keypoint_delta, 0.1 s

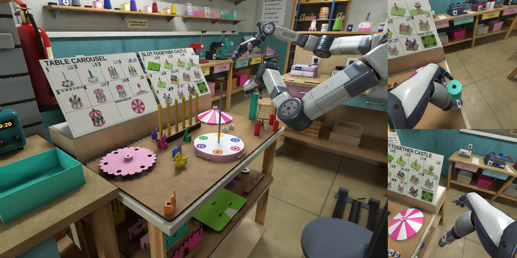R 291 155 1453, -30 88 -37, -78 0 63, 96, tips 15 -12 123, 21 106 124, 4 106 125, -13 107 122, -28 104 102. L 329 325 1233, 32 86 39, 78 0 -63, 38, tips 15 -10 125, 15 -83 126, 6 -44 75, -10 -40 66, -21 -39 60. Base. Camera 471, 0 39 92, 100 0 0

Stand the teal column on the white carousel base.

Rt500500500i500500500m500500500r500500500l500500500 L500499500496501502503501497t500497500i500504500m500500500r500500500l501500500
